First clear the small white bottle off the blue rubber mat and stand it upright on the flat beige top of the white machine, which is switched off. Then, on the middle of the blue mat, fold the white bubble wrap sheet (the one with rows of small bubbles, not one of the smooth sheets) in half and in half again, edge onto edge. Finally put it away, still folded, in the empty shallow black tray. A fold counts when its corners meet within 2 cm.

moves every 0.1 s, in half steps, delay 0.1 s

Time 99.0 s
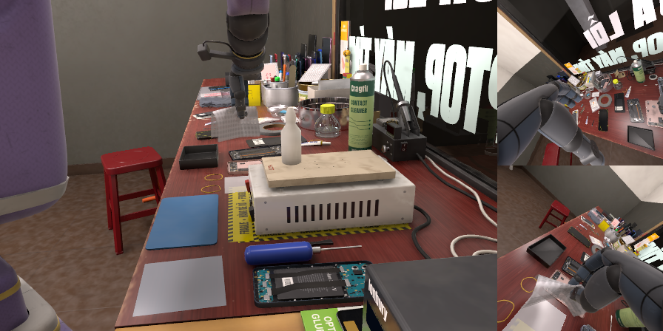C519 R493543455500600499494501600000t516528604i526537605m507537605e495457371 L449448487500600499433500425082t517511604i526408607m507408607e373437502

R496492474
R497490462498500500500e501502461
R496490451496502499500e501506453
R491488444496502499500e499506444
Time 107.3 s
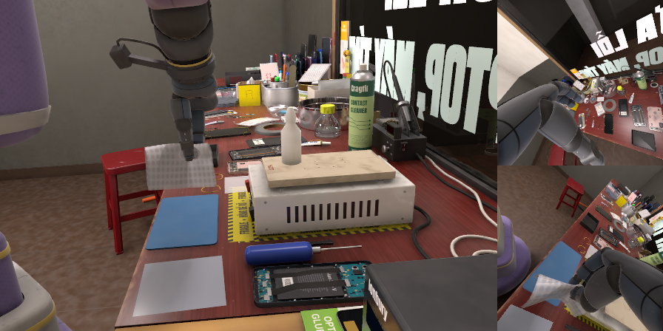C519 R476545393499597476504524597000t517528604i526537605m507537605e475462316 L449422487500600499434500425082t517511604i526408607m507408607e378422495

R483506518498492500500e506520518
R485506517498494500500e506518518
R488504516500494500500e506516518
R488502514500494500500e505514514
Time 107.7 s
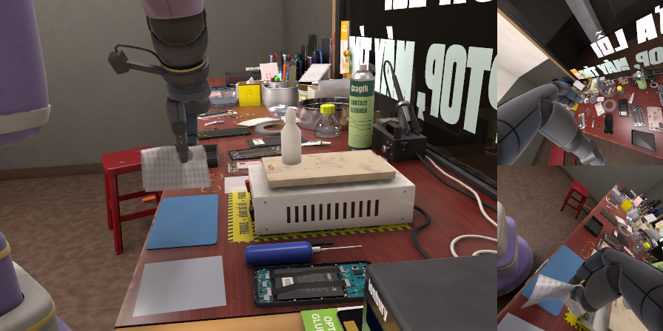C519 R473547397500597475498525597000t517528604i526537605m507537605e476465319 L449422487500600499434500425082t517511604i526408607m507408607e378422495

R488500514500494500500e505512514
R491500512500494500500e505510514
R492500508e503506511
R493500504498498500500
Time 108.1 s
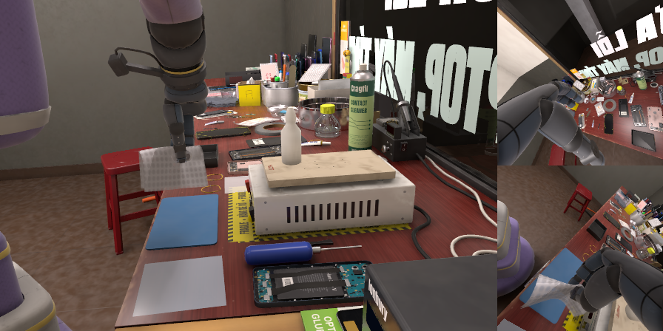C519 R472548399501597475495525597000t517528604i526537605m507537605e477467321 L449421487500600499434500425082t517511604i526408607m507408607e378422495

R495498503
R495498503500498500500
hold
hold
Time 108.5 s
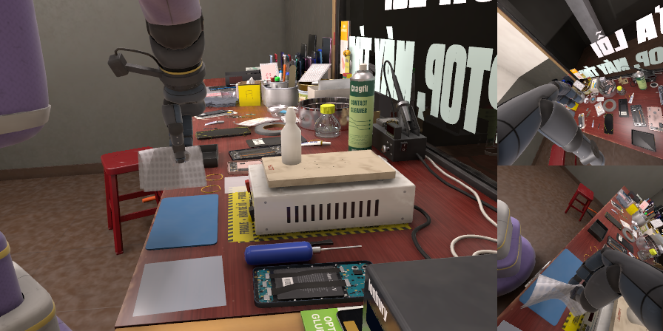C519 R471548399501597474494526596000t517528604i526537605m507537605e477468322 L449421487500600499434500425082t517511604i526408607m507408607e378422495

hold
R499504498486500499500
R499512498470500497500
R498514500464500497500
R500514498462500497500
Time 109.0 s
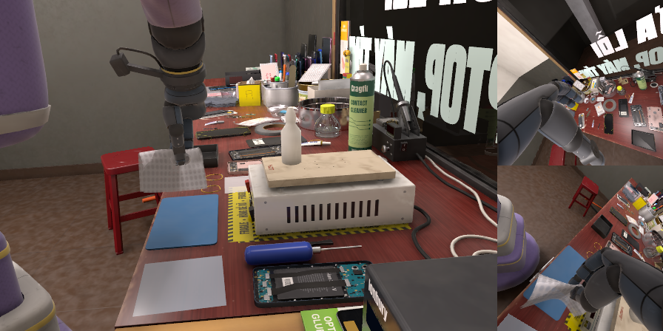C519 R471550399502591458495542590000t516529604i526537605m507538605e477474328 L449421487500600499434500425082t517511604i526408607m507408607e378422495

R499514498462500495500
R499514498462500495500
R499514498464500497500
R499514498464500497500
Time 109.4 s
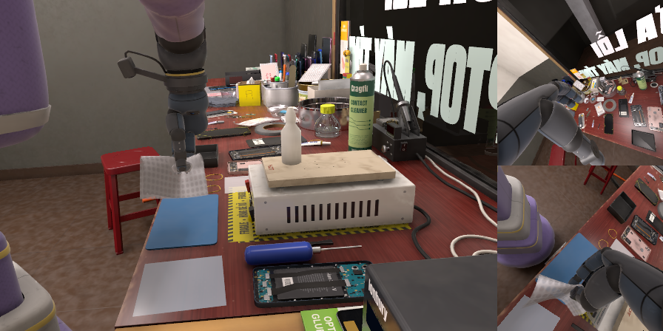C519 R472553397504577437496563577000t517529604i526538605m507538606e477482339 L449421487500600499434500425082t517511604i526408607m507408607e378422495

R499514498464498497500
R499516498464498497500
R499518498464500497500i500482486
R498520501468500496500
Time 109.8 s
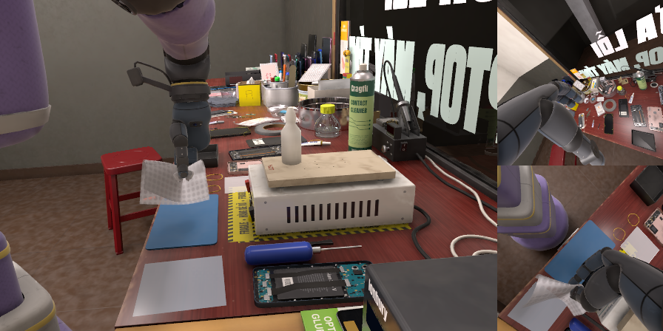C519 R472557396504555416497584555000t517529604i526538606m507538606e476489351 L449421487500600499434500425082t517511604i526408607m507408607e378422495

R498532510480500497500
R498542518
R496538532
R494528542
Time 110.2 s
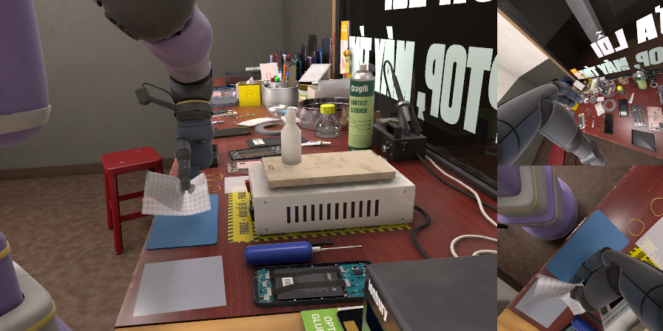C519 R472564399505547412498588547000t517529604i526538606m507538606e473494361 L449421487500600499434500425082t517511604i526408607m507408607e378422495

R495518544508500500500
R494512542515500500500
R495508538518500500500
R496508532522498501500
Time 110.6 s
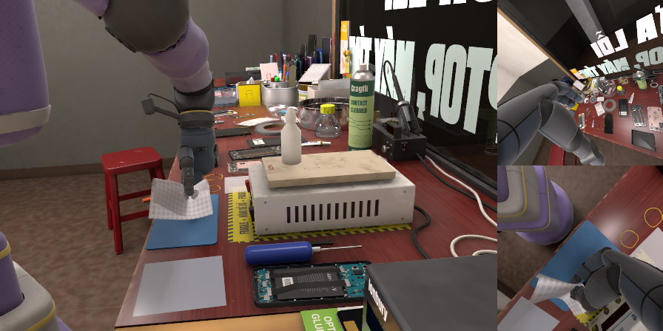C519 R471568408505553415497585552000t517529604i526538606m507538606e471496366 L449421487500600499434500425082t517511604i526408607m507408607e378422495

R497504522529500501500
R497498512534500502500
R497496505536500503500
R497494505534500502500e510486451
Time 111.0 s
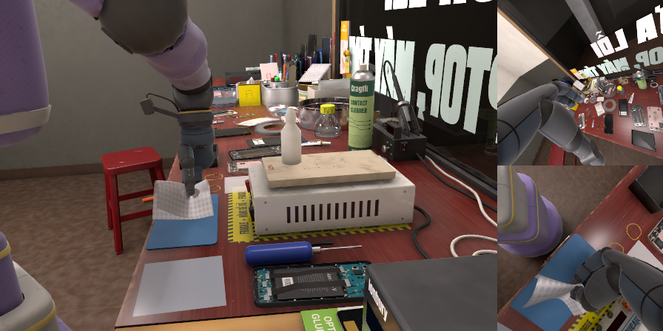C519 R471570413504572431496569572000t517529604i526538606m507538606e472495358 L449421487500600499434500425082t517511604i526408607m507408607e378422495

R497496505522500501500
R498496501
hold
hold
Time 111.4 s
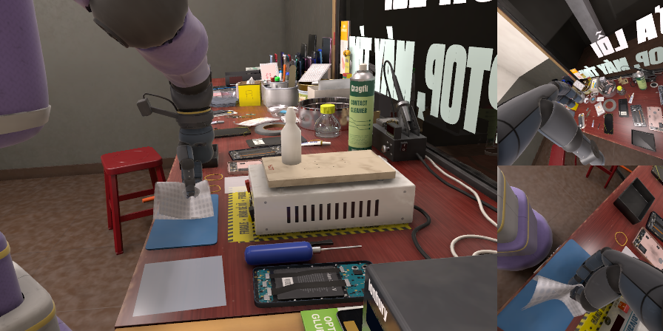C519 R471570414504579439496561579000t517529604i526538605m507538605e473494354 L449421487500600499434500425082t517511604i526408607m507408607e378422495

Rt500509497i500495495m500503499
Rt497495501i500508500m500508500
Ri500508500m500508500
Ri500509500m500509500
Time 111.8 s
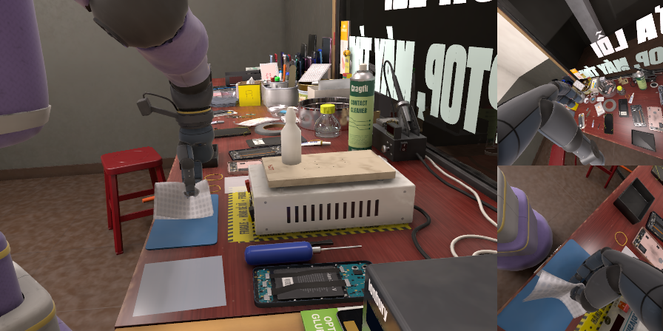C519 R471570414504579439496562579003t515526605i526545605m507545605e473494354 L449421487500600499434500425082t517511604i526408607m507408607e378422495

Ri500511502m500511502
Ri500512502m500512502
Ri500513502m500513502
Ri500512501m500512501
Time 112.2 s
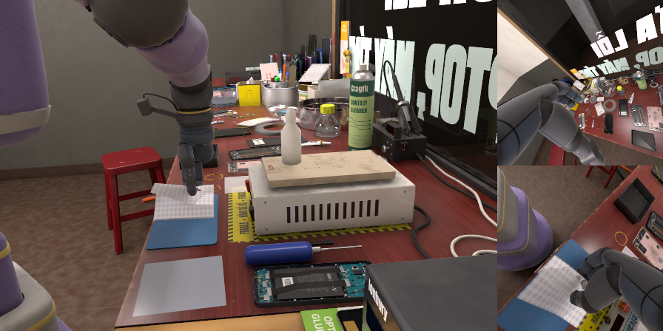C519 R471570414504579438496562579017t514524605i526557607m507557607e473494354 L449421487500600499434500425082t517511604i526408607m507408607e378422495

Ri500512500m500512500
Ri500512500m500512500
Ri500513499m500513499
Ri500511499m500511499
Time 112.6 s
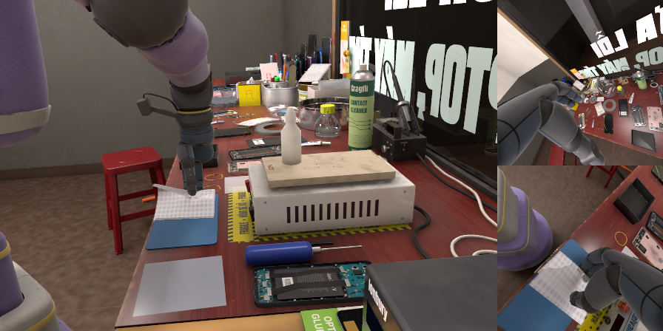C519 R471570414504579438496562579034t514524605i526574607m507574607e473494354 L449421487500600499434500425082t517511604i526408607m507408607e378422495

R498496500502500500500t503490500i500496499m500496499
R498480501512500501500t503486500i500494499m500494499
R497460503527500500500
R496446501534500502500t501493500
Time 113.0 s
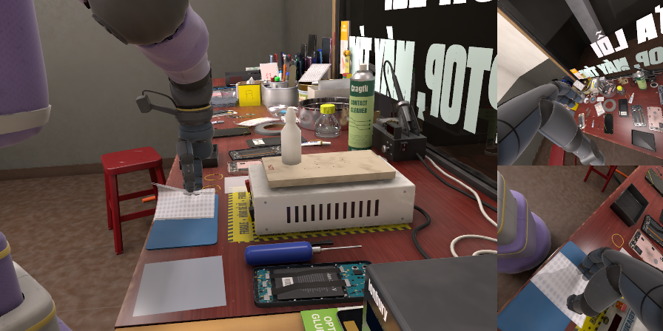C519 R471566415504584447495554584041t516513605i526570606m507570606e474492349 L449421487500600499434500425082t517511604i526408607m507408607e378422495

R496444501536502503500
R495456503529508501500
R493470502521518497500
R494484500514528495500
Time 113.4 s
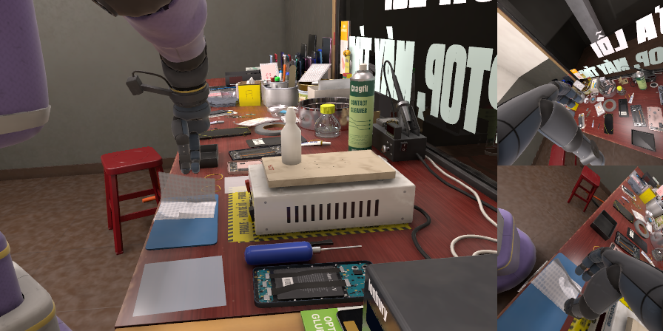C519 R470558416501594466501534594043t517511605i526570606m507570606e475486339 L449421487500600499434500425082t517511604i526408607m507408607e378422495

R496490499509532496500
R496494499507534496500
R496494499508536494500
R496494499506536493500
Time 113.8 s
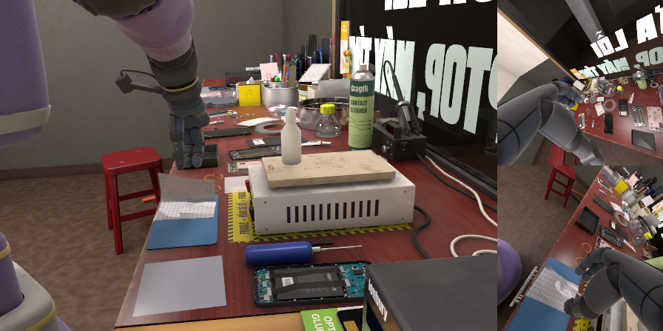C519 R470557416497596473530527592043t517511605i526570606m507570606e472488335 L449421487500600499434500425082t517511604i526408607m507408607e378422495

R496492501505536495500
R494494500505536495500
R494494499508536494500
R496494499508534494500
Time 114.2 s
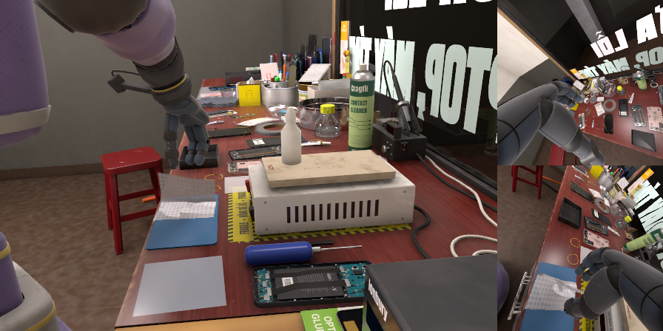C519 R469556416495598479554520582043t517511605i526570606m507570606e468491333 L449421487500600499434500425082t517511604i526408607m507408607e378422495

R496492499505534495500e487516501
R496492501505536495500e487516503
R494494500506536493500
R494494499506534493500
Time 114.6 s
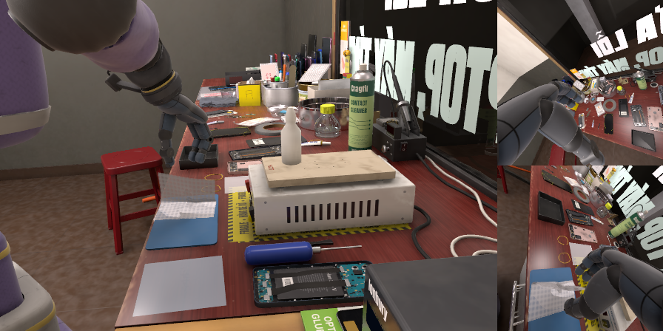C519 R469555416494599485575514565043t517511605i526570606m507570606e465495333 L449421487500600499434500425082t517511604i526408607m507408607e378422494

R494494499508534494500
R496494501508536494500
R496494501505536495500
R494494499505534495500
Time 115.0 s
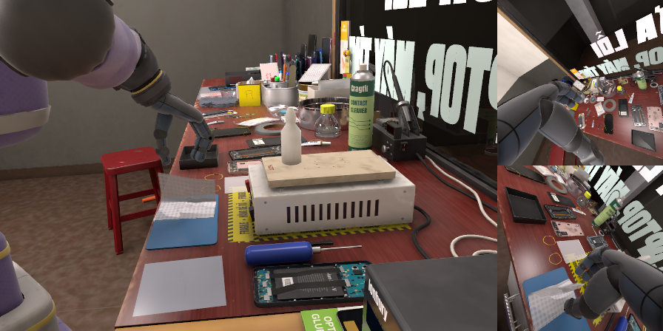C519 R468554416495600492589508544043t517511605i526570606m507570606e459500334 L449421487500600499434500425082t517511604i526408607m507408607e378422495

R494494499506534493500
R494494499506536493500
R494494500508536494500
R496496501508534494500e477522517
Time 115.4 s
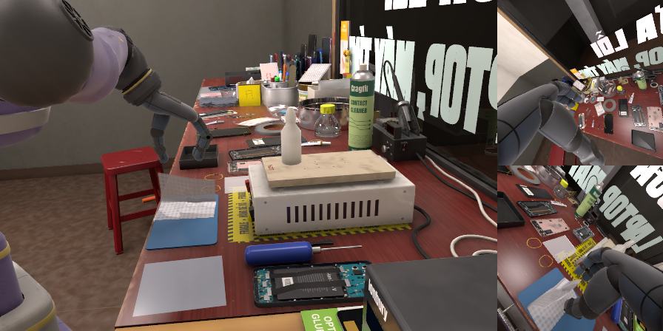C519 R467553416498600498598502519043t517511605i526570606m507570606e453505336 L449421487500600499434500425082t517511604i526408607m507408607e378422495

R496494501505534495500
R496494499503524497500
hold
hold
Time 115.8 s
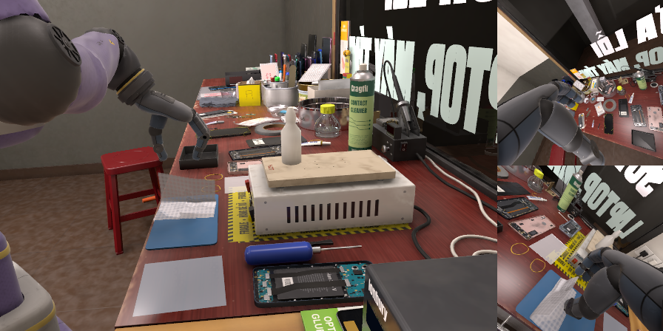C519 R467553416500600500600500505043t517511605i526570606m507570606e449508338 L449421487500600499434500425082t517511604i526408607m507408607e378422494

hold
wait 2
R500498502
hold
hold
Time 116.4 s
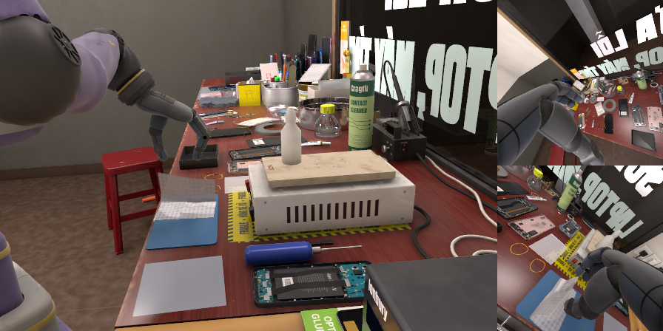C519 R467553416500600500600500506043t517511605i526570606m507570606e449508339 L449421487500600499434500425082t517511604i526408607m507408607e378422494

hold
R500510523500508500500
R505526545500514500500
R505542538500512498500
R501550519500506498500
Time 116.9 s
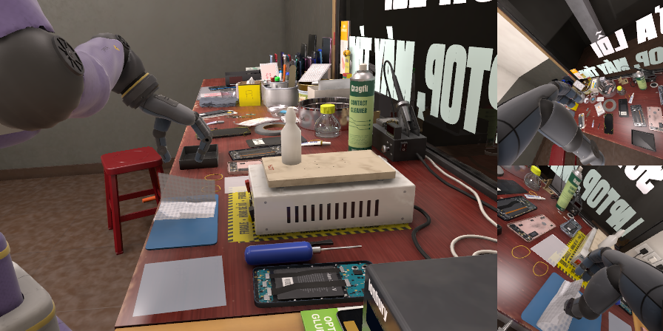C519 R468557422500600500600500499043t517511605i526570606m507570606e446512347 L449421487500600499434500425082t517511604i526408607m507408607e378422494

R498548500
R497542489e497500497
R498534483
R499528481
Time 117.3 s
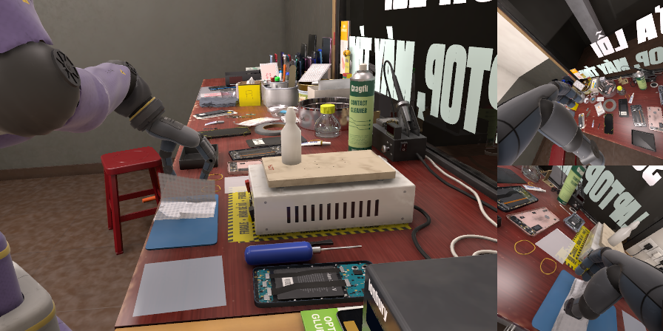C519 R468568422501600500600499498043t517511605i526570606m507570606e445513346 L449421487501600499434500425082t517511604i526408607m507408607e378422494

R498522483
R497516487
R498510491
hold
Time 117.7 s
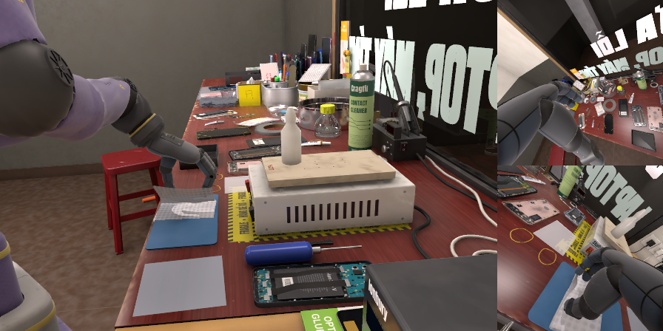C519 R468573419501600500600499498043t517511605i526570606m507570606e444513344 L449421487500600499434500425082t517511604i526408607m507408607e378422495

hold
hold
R498498500
R498502500
R498506500
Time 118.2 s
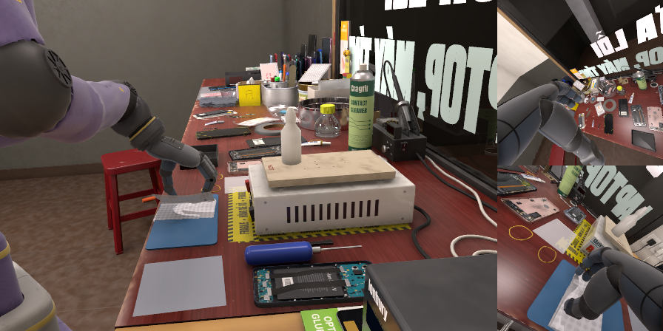C519 R469574419501600500600499498043t517511605i526570606m507570606e444513344 L449421487500600499434500425082t517511604i526408607m507408607e378422495

R498508500
R498508500
R496508501
R496506501
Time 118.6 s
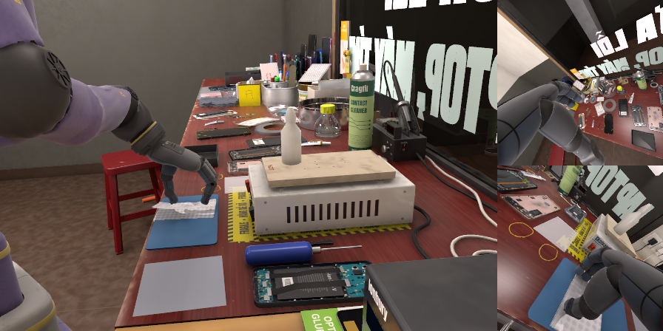C519 R468576419501600500600499498043t517511605i526570606m507570606e443513345 L449421487500600499434500425082t517511604i526408607m507408607e378422494

R498506500
R498508500
R498498500
Rm500501501
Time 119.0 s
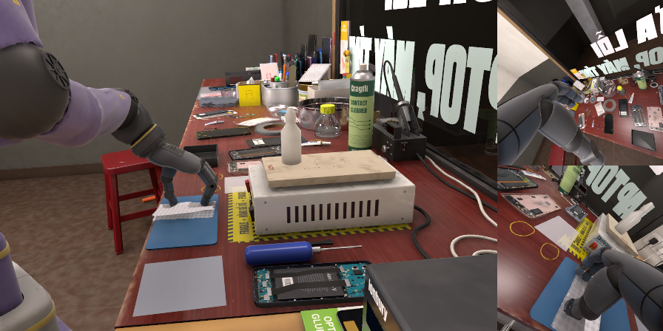C519 R468576419501600500600499498044t516511605i526569606m507569606e443513345 L448421487501600499434500425082t517511604i526408607m507408607e378422494

hold
hold
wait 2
R499478496t500494500i500506500m500508500
R498460491t501493500m500509500
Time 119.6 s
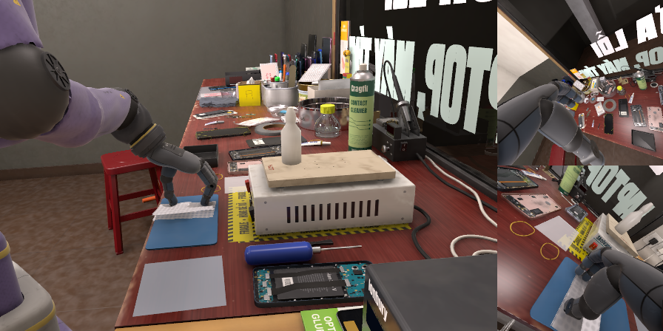C519 R468576419501600500600499498044t516510605i526570606m507570606e443513344 L449421487500600499434500425082t517511604i526408607m507408607e378422494

R497460479500502502500t500494500i500505500m500506500
R495472464m500502500
R495496464t500499500
R496518474
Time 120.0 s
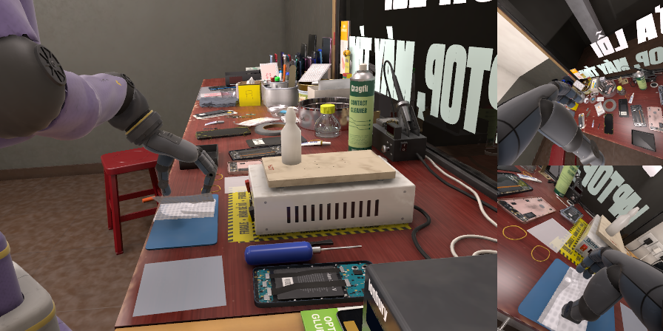C519 R468570413500600500600500497057t517504605i526576606m507576606e444511338 L449421487501600499434500425082t517511604i526408607m507408607e378422494

R498526483
R499524489502500500500
R498520493
R497516495
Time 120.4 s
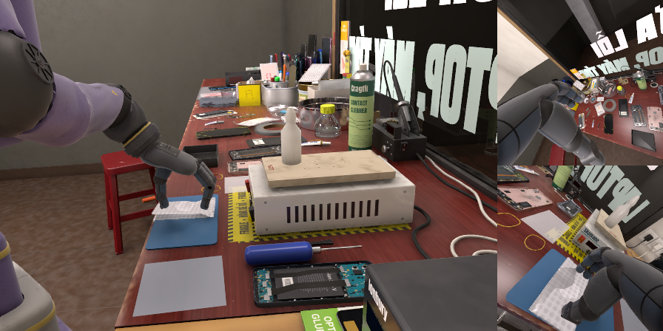C519 R468575410500600500600500497057t517504605i526576606m507576606e443511337 L449421487500600499434500425082t517511604i526408607m507408607e378422494

hold
R496502499
hold
hold
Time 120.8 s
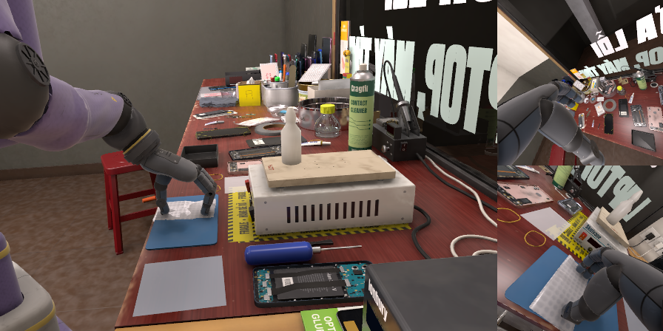C519 R468576410500600500600500497057t517504605i526576606m507576606e442511337 L449421487501600499434500425082t517511604i526408607m507408607e378422494

R498482500t500512500i500489500m500489500e511496499
R500466502t500504500i500498500m500499500e515494498
R506466518t500504500i500498500m500499500e513498514
R510478533t500502500i500499500m500499500
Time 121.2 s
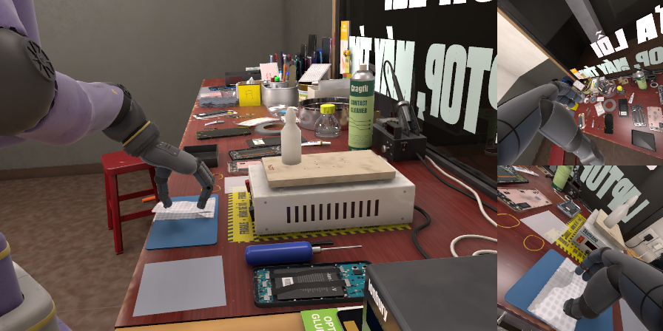C519 R469572411500600501600500497047t517510605i526572606m507572606e445510337 L449421487500600499434500425082t517511604i526408607m507408607e378422494

R513492540m500498500
R512504536
R507514522t500504500i500496500m500496500
R500512508t500501500i500499500m500499500
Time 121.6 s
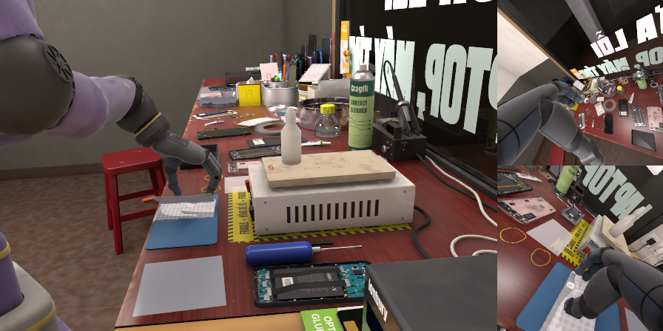C519 R471573418499600500600501497042t517512606i526569607m507569607e445512344 L449422487500600499434500425082t517511604i526408607m507408607e378422494

Rt500502500i500498500m500499500
Rt500499500
Rt500502500i500498500m500499500
R498500500t500499500i500499500
R500506500t500502500i500498500m500499500
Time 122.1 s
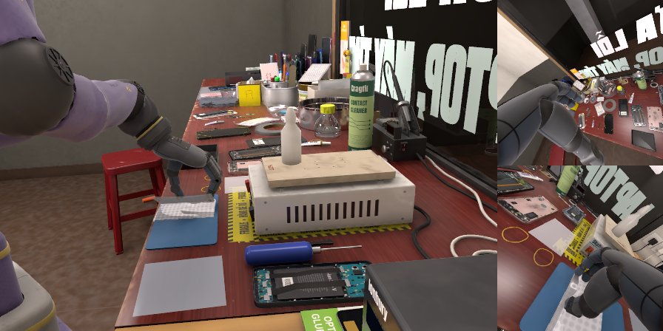C519 R471574419499600500600501497038t517514606i526567607m507567607e444512344 L449421487500600499434500425082t517511604i526408607m507408607e378422495

R500506502499500498500t500501500i500499500
R498502501t500502500i500498500m500499500
Rt500502500
Rt500502500m500499500
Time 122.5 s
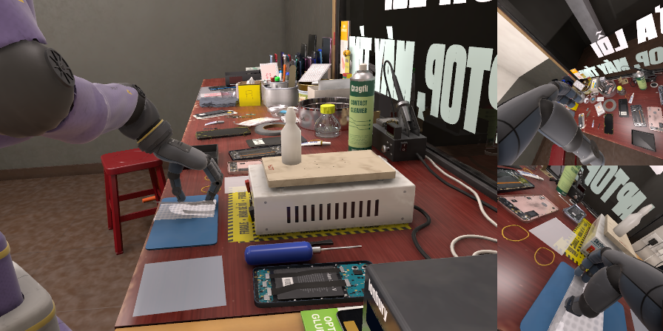C519 R471575419500600500600500497036t517515606i526566607m507566607e444513345 L449421487500600499434500425082t517511604i526408607m507408607e378422495

Rt500502500i500498500m500499500
R498500500t500502500m500499500
R498504500i500498500m500499500
R498506500t500502500m500499500
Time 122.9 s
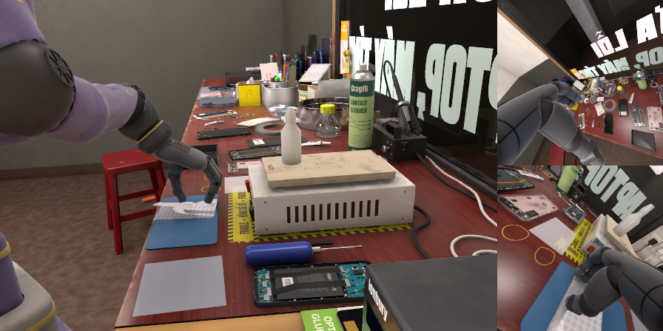C519 R471575419500600500600500497033t517517606i526565607m507565607e444513345 L449421487500600499434500425082t517511604i526408607m507408607e378422495

R498508500
R498508500m500499500
R498498500i500499500
Rt500501500
